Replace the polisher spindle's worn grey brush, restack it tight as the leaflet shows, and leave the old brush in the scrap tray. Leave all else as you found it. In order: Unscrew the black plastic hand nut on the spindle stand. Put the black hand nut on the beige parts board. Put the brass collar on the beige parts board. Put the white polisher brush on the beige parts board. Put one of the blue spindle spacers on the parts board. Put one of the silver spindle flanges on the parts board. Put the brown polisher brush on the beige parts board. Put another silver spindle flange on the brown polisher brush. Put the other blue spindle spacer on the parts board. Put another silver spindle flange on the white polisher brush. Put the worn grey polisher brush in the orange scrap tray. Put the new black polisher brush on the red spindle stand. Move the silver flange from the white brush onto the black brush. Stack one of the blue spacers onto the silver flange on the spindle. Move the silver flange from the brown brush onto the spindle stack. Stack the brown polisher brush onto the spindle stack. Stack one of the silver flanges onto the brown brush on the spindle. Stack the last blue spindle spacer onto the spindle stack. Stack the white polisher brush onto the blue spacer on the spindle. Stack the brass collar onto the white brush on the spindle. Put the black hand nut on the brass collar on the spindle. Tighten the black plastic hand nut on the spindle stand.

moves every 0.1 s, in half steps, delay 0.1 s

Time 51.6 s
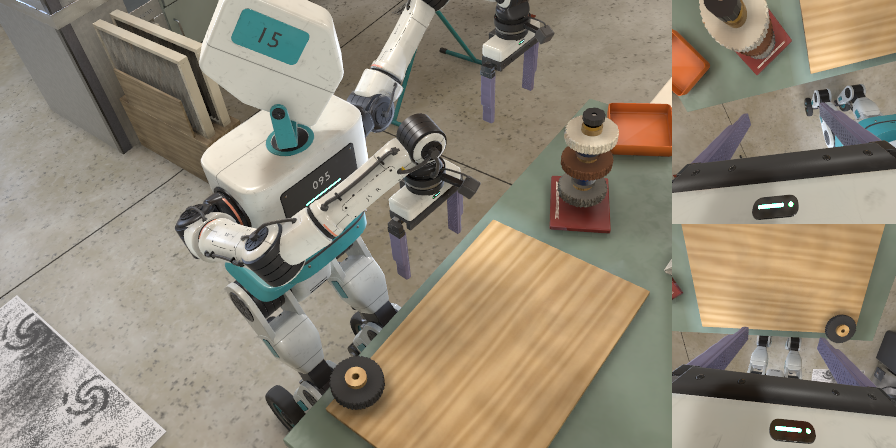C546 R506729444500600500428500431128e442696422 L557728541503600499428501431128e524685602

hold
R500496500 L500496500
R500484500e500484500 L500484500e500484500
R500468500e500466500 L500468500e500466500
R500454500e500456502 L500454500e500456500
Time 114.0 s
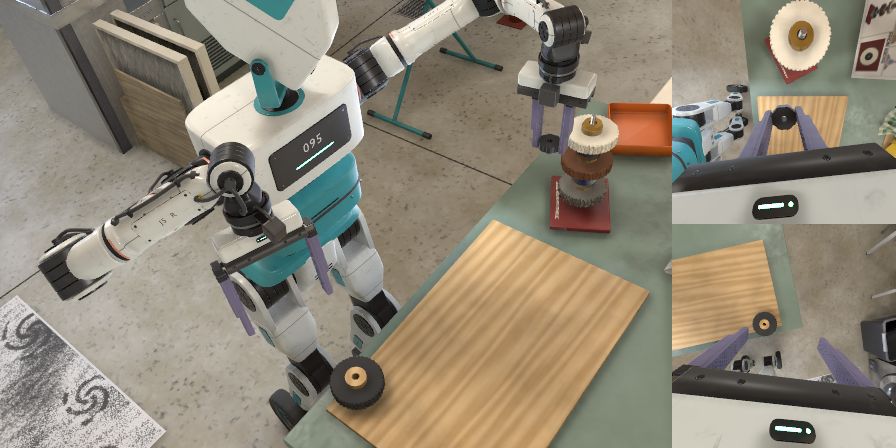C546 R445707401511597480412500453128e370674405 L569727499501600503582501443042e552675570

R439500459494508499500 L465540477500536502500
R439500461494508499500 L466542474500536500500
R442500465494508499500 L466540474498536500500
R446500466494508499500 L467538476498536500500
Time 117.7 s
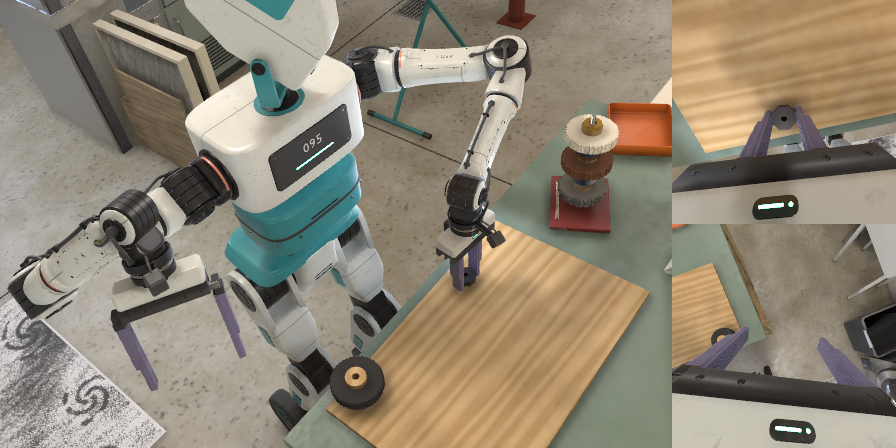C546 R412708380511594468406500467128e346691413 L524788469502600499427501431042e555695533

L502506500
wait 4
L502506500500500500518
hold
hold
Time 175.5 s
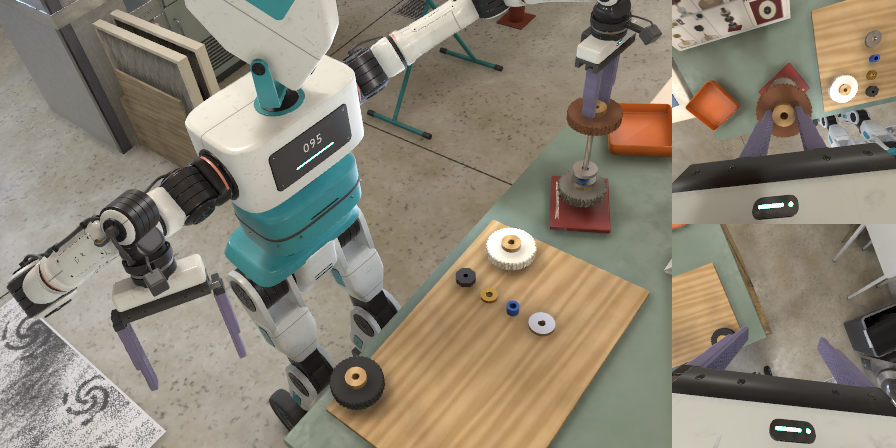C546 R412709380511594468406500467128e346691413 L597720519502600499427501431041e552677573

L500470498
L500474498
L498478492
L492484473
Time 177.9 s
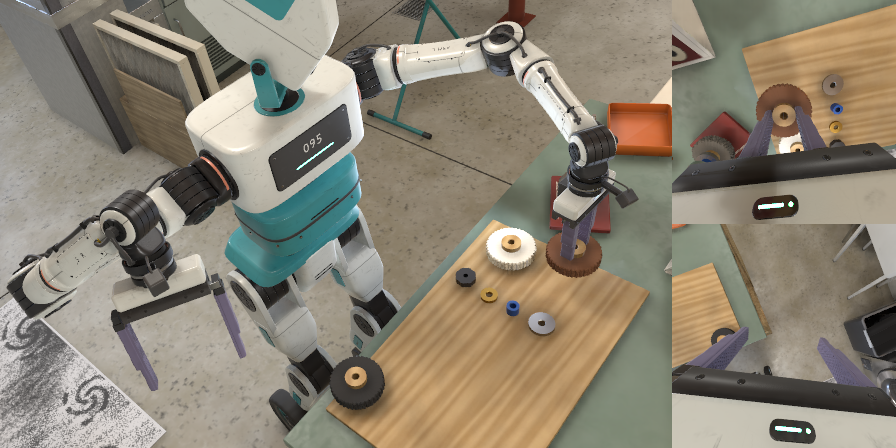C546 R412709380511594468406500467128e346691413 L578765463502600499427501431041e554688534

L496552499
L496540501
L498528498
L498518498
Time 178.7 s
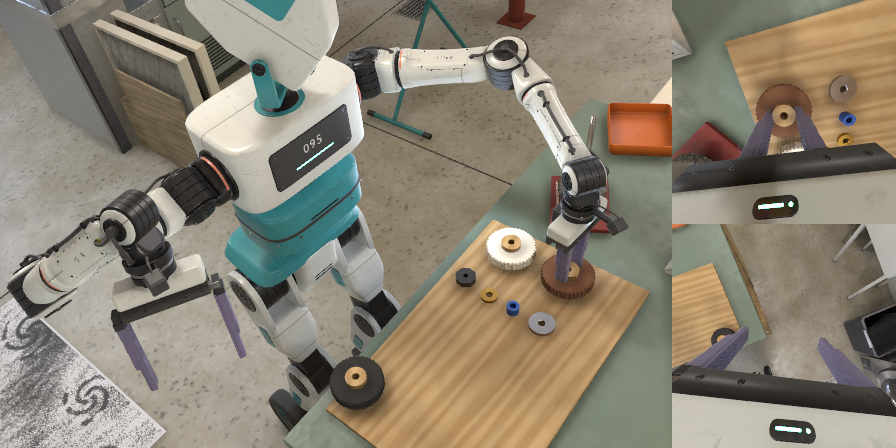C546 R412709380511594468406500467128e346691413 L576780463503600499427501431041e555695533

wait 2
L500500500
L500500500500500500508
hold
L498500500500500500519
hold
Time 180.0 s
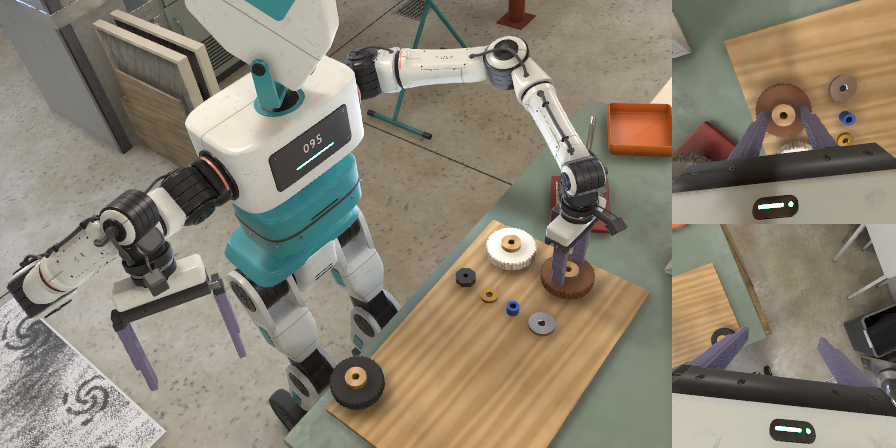C546 R412709380511594468406500467128e346691413 L576780463503600499427501431060e555695533

L498468511498498498500
L499458525495494495503e507468544
L501456547492490489500e509462576
L499458566487486486506e507468605
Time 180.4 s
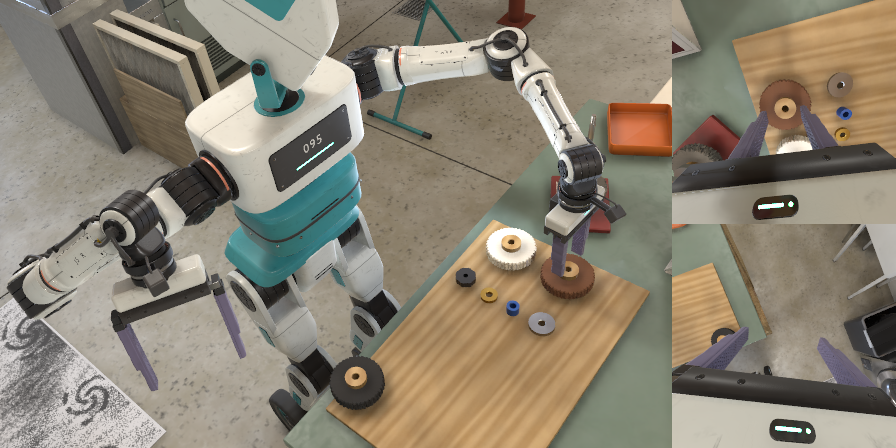C546 R412708379511594468406500467128e346691413 L576773465505600497429501430060e556691538

L497464576484484483500
L496466580484484483500
L495466578486484482500
L497466578486484480505
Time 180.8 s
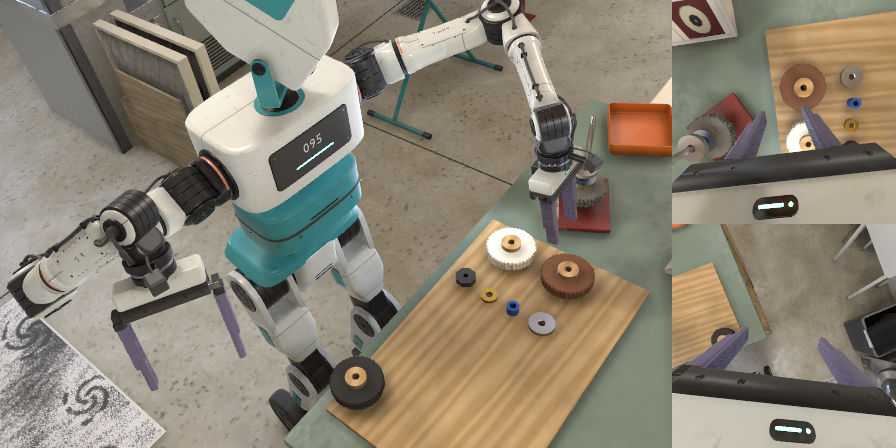C546 R412709380511594468406500467128e346691413 L576764481519597486437501422066e556686564

L496464582488484480500
L493464587488482480500
L497466584490484480500
L504470579492486481503
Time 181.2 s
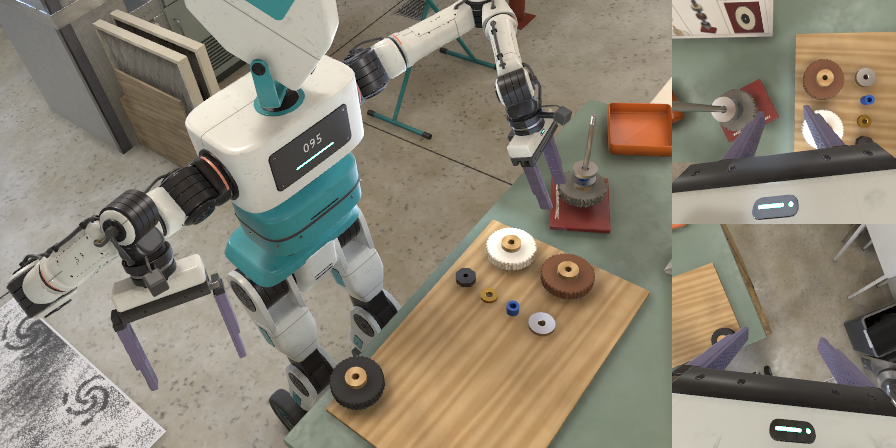C546 R412709380511594468406500467128e346691413 L575756499536591479448501415071e550692588

L516482570493488487500
L525492562496492493500
L533500554
L536506548
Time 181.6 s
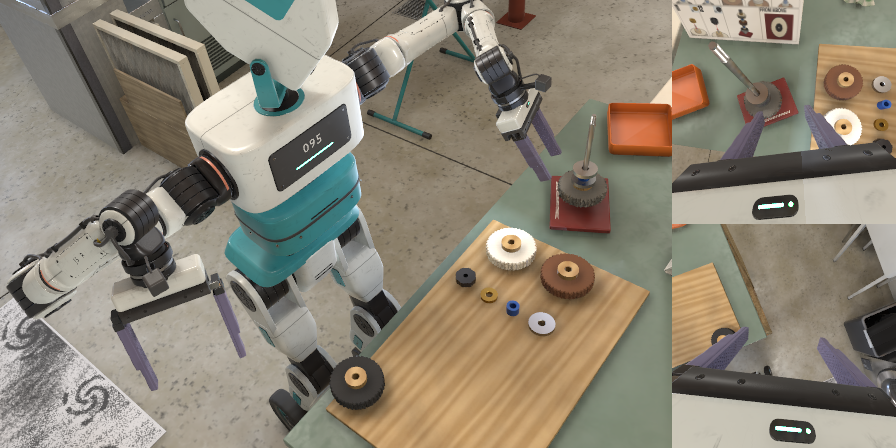C546 R412709380511594468406500467128e346691413 L578752515547585477456500410074e541703605

L539512539
L538514527
L538516509
L538518494
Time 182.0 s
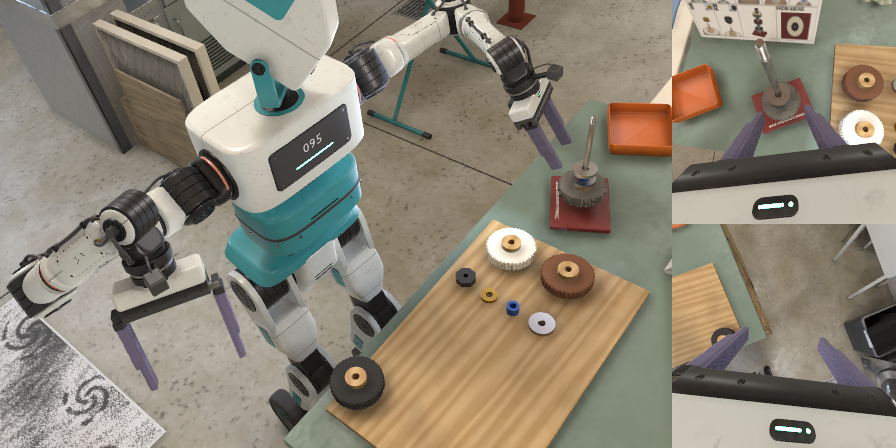C546 R412708380511594468406500467128e346691413 L586754523547585477456500410074e537709610

L536518487
L534516485
L529516484
L526518487
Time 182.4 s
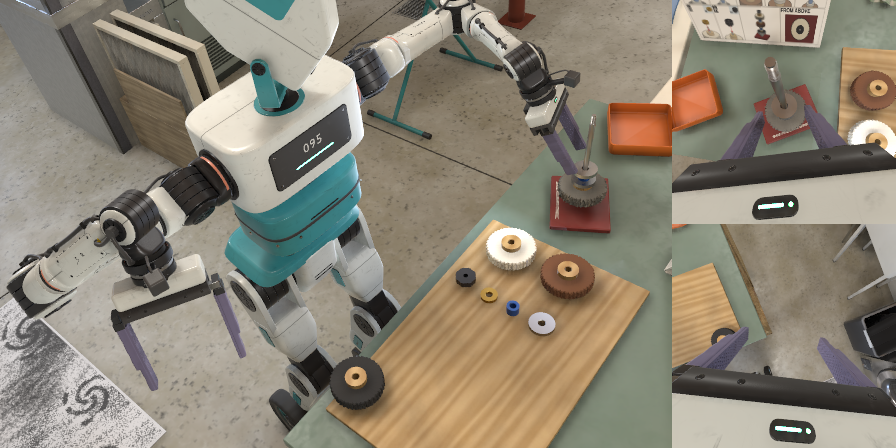C546 R412709380511594468406500467128e346691413 L594758521547585478456501410074e539706607

L517518493
L507516496
L502516500
L500516498
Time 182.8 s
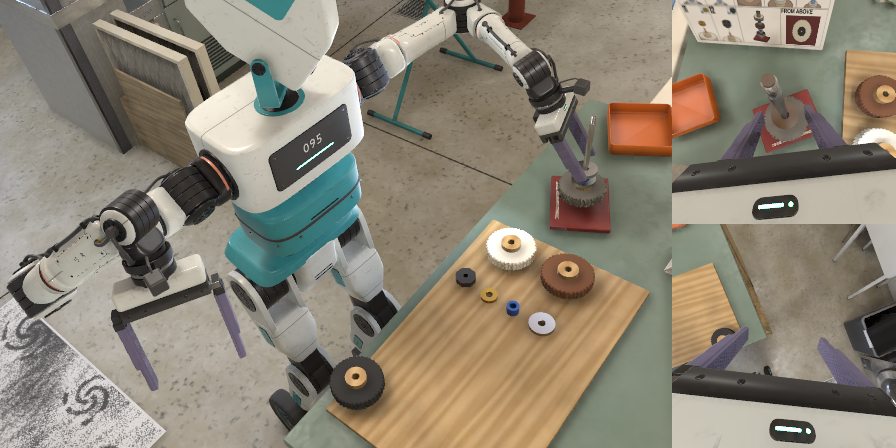C546 R412709380511594468406500467128e346691413 L598762519547585478456501410074e541704605

L500512498
L500506498
hold
hold
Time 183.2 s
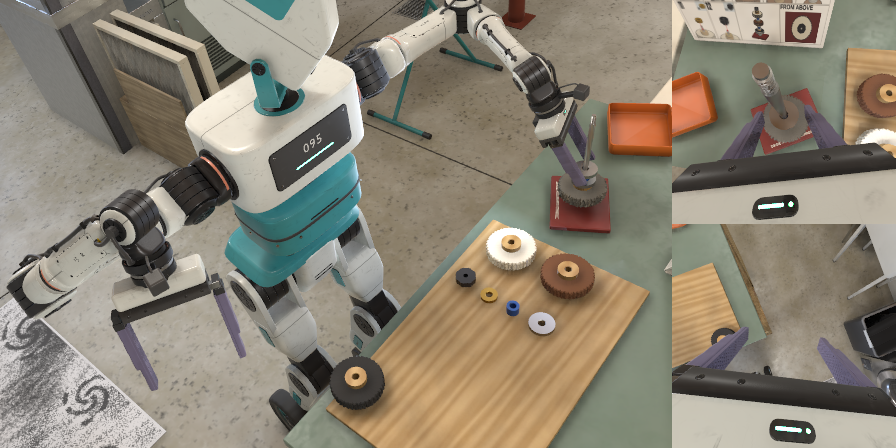C546 R412709380511594468406500467128e346691413 L598764518547585478456501410074e542704604

L500500500500500500493
hold
hold
L500500500500500500493
hold
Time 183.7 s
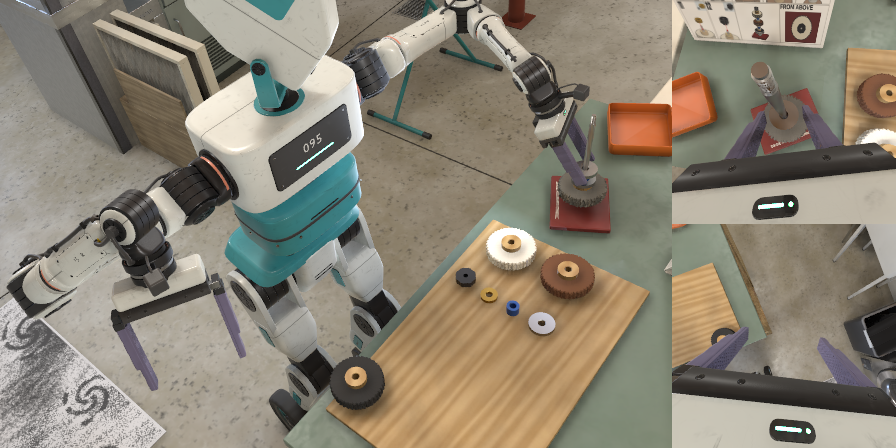C546 R412709380511594468406500467128e346691413 L598764518547585478456501410060e542704604

L500500500500500500493
hold
L500500500500500500493
hold
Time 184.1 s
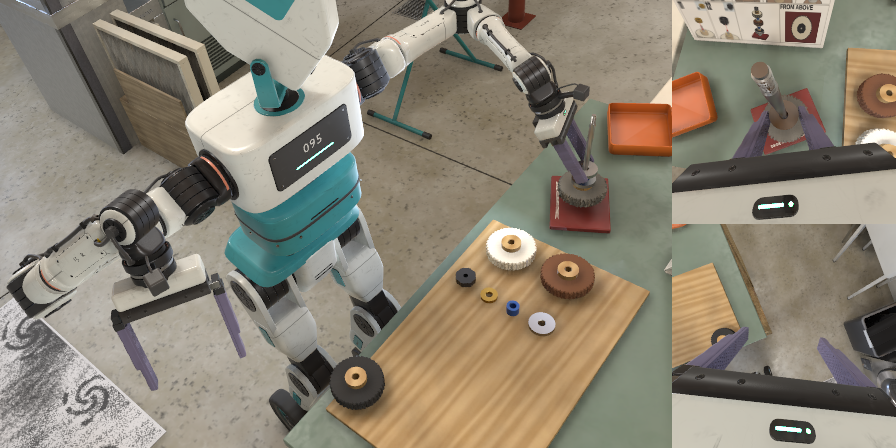C546 R412709380511594468406500467128e346691413 L598764518547585478456501410050e542704604

L500500500500500500493
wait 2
L500498502
L500494502
L498486500
L498478500
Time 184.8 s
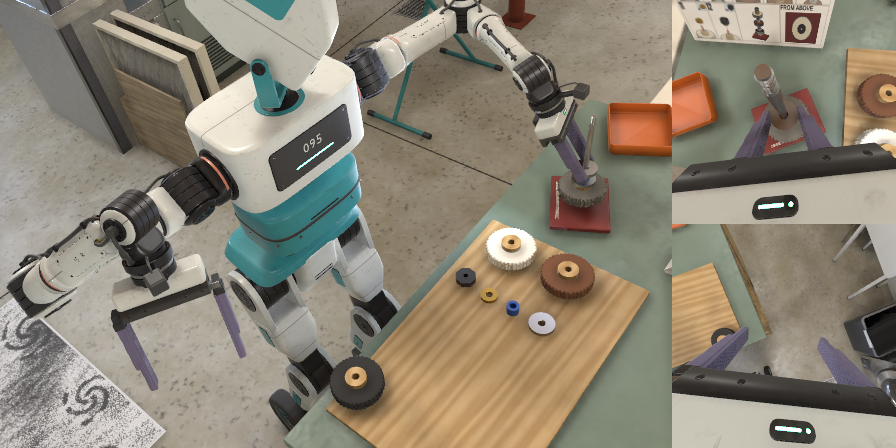C546 R412709380511594468406500467128e346691413 L598763519547585478456501410050e541704605

L498472500
L498466500
L498464500
L498466500
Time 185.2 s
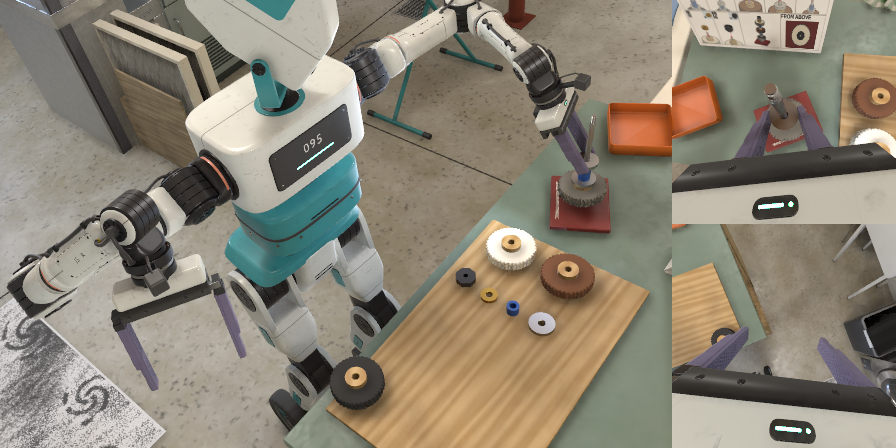C546 R412709380511594468406500467128e346691413 L598757519547585478456501410050e542704604

L498466500
L500462500
L500462502
L500464502
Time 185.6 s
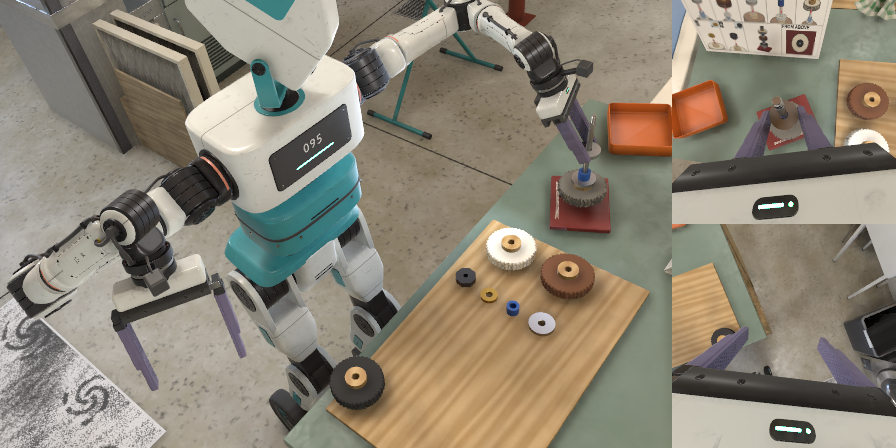C546 R412709380511594468406500467128e346691413 L598749519547585478456501410050e542703604

L500466502
L500464502
L500464502
L502464502
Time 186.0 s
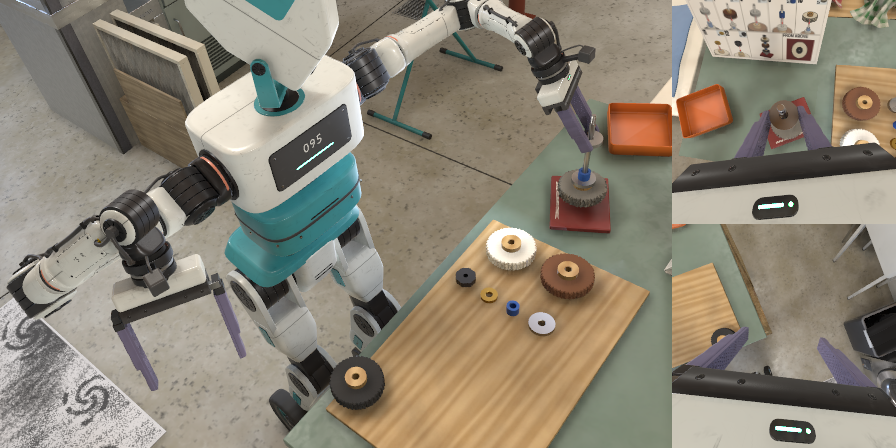C546 R412709380511594468406500467128e346691413 L598741519547585477456501410050e543701603

L502464500
L500462500
L502466500
L502468498
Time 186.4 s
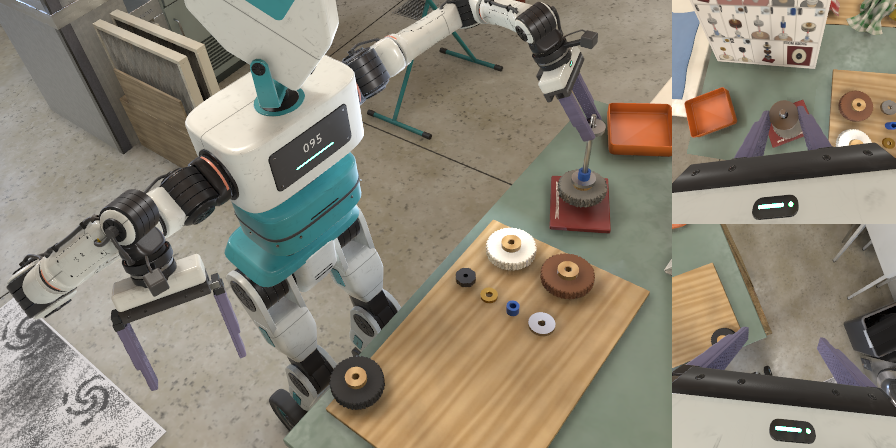C546 R412709380511594468406500467128e346691413 L598733519547585478456501410050e544699601

L502466498e503480493
L500466500
L498470500
L498472498
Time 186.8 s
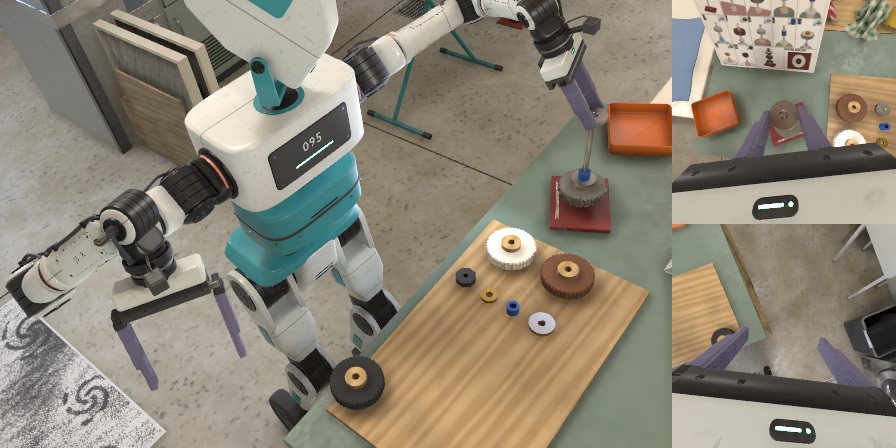C546 R412708380511594468406500467128e346691413 L598726519547585478456501410050e545696600

L498474498
L497476495
L489480476
L482486453
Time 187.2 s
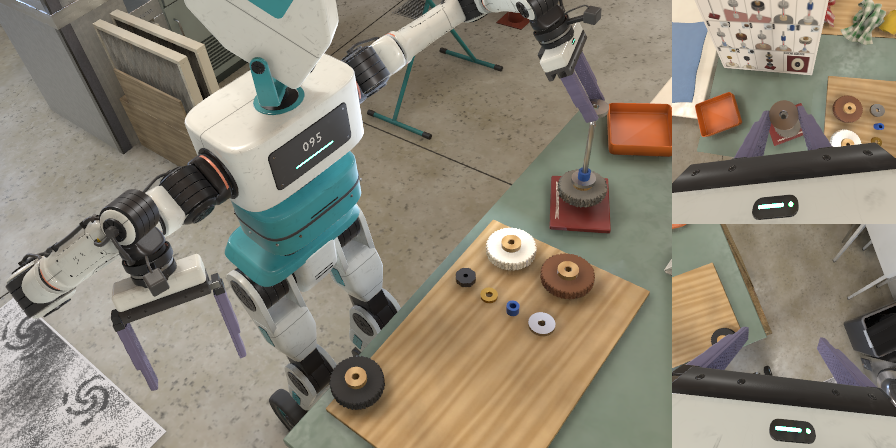C546 R412709380511594468406500467128e346691413 L597721517547585478456501410050e545693598

L474494434
L468500423e515458452
L469510417
L471518416
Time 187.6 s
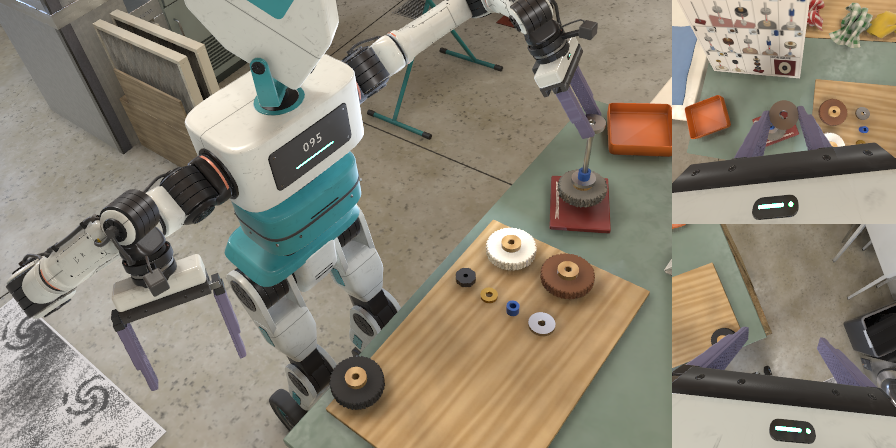C546 R412709380511594468405500467128e346691413 L591720502547585478456501410050e549686589

L472536424
L472552434
L476566442
L483572446e512502457
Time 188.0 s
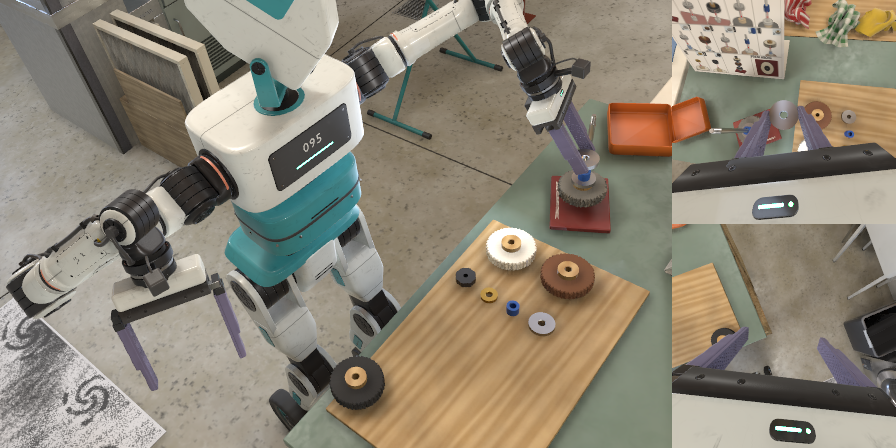C546 R412708380511594468406500467128e346691413 L585729486547585478456501410050e552681577

L485574446e511502455
L485570446e510506451
L485568448e510510447
L485566448e509512445
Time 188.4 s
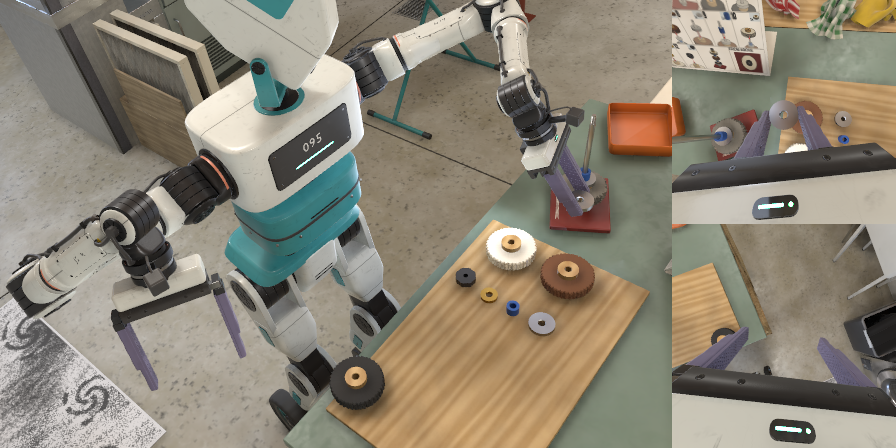C546 R412709380511594468405500467128e346691413 L582745474547585478456501410050e555682566

L484566452e508514447
L483568458
L488570470
L492570481
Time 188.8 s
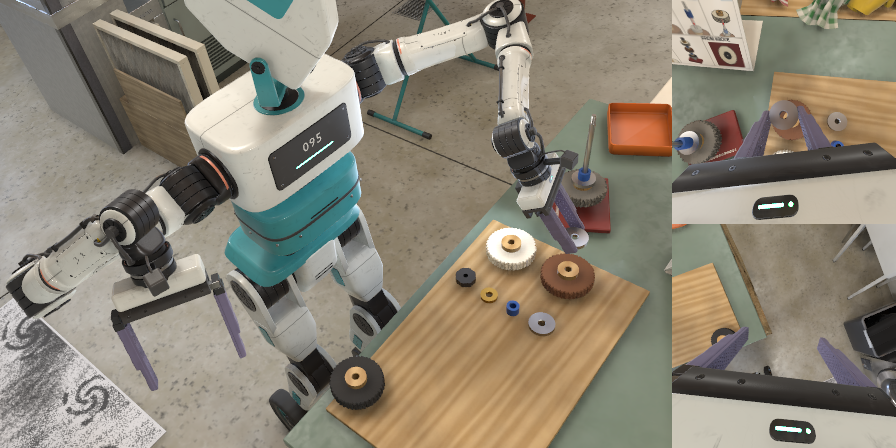C546 R412709380511594468406500467128e346691413 L578761464547585478456501410050e557685554

L496564491
L496558499
L496544501e500514492
L498530500e500506492
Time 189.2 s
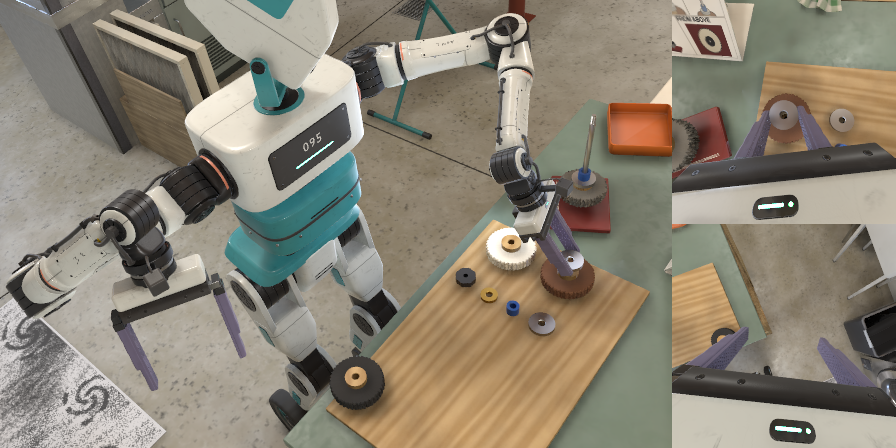C546 R412709380511594468406500467128e346691413 L577775463547585478456501410050e558692549

L500516500
L500512500
hold
L500502500
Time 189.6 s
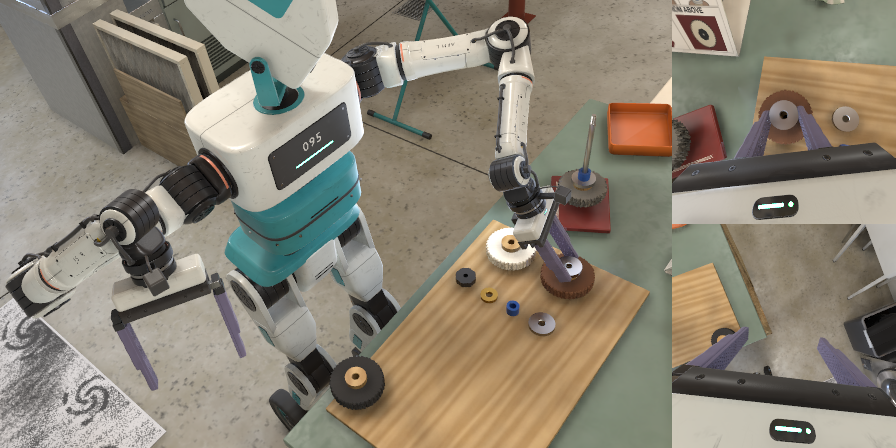C546 R412709380511594468406500467128e346691413 L577778463547585478456501410050e558693548

L500502500
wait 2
L498502500
hold
L498500500500500500507
L500500500
L502500500500500500520
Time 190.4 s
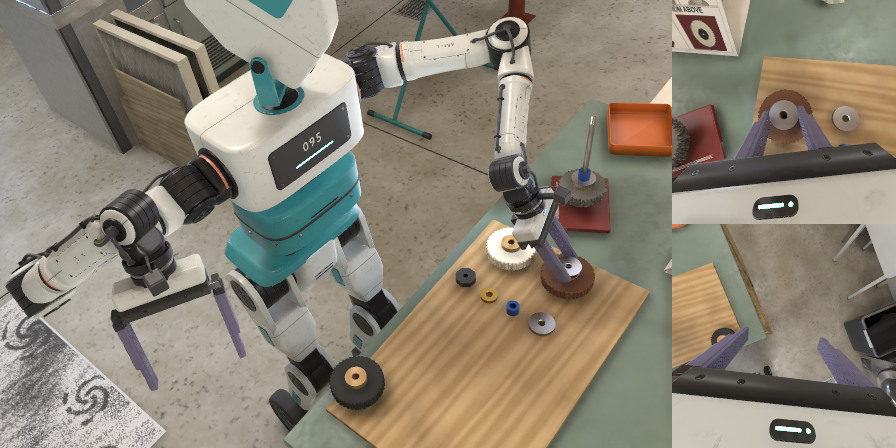C546 R412709380511594468406500467128e346691413 L577778463547585478456501410050e558693548

hold
L502500500
hold
hold
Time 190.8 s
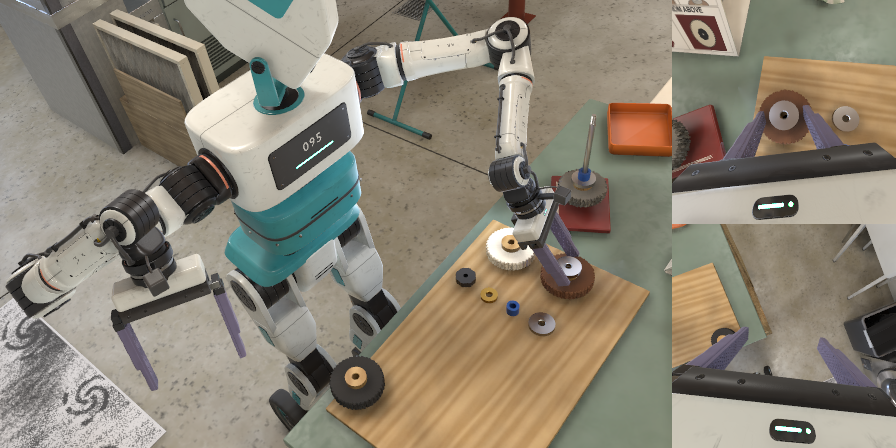C546 R412709380511594468406500467128e346691413 L577778463547585478456501410070e558693548

hold
L500490498
L500478500
L499464506
L497454517500500500496
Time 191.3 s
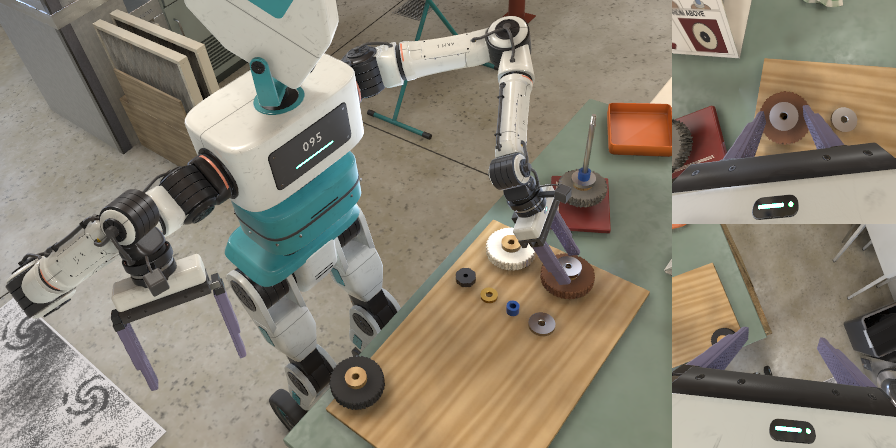C546 R412709380511594468406500467128e346691413 L577776462547585478456501410070e558692548

L498452539
L498456562500500500492
L497462576e492488581
L495468585502500500496e487494588
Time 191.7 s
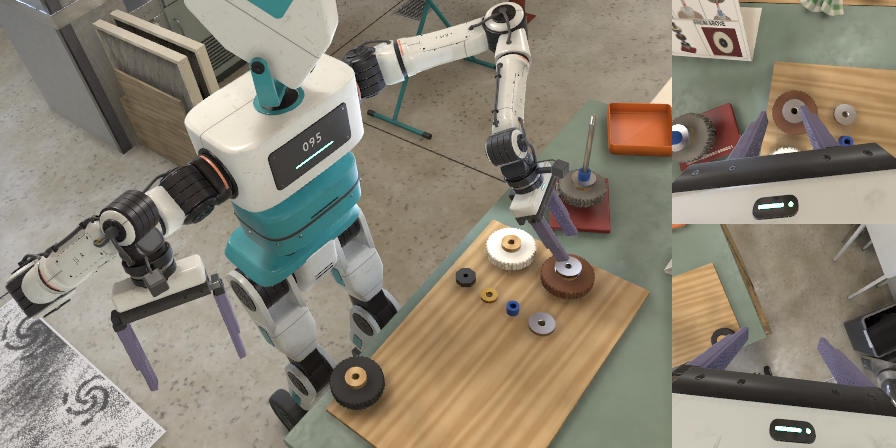C546 R412709380511594468406500467128e346691413 L577766471547585477456501410062e557689559

L494472589e484506593
L494474589500500502496
L495474587
L497474586502498500497
